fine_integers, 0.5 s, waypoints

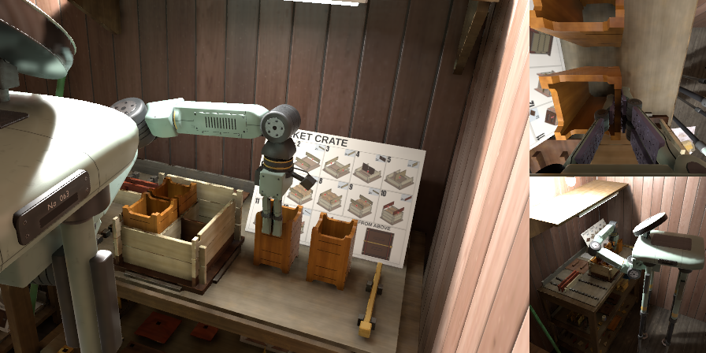R 517 -346 134, 0 0 -100, -99 16 0, 7. Base. Camera -379 -470 663, 90 15 -41, 19 -98 6
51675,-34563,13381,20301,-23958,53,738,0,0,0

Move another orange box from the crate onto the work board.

51665,-34560,13221,20300,-23960,50,2358,-24,-10,1
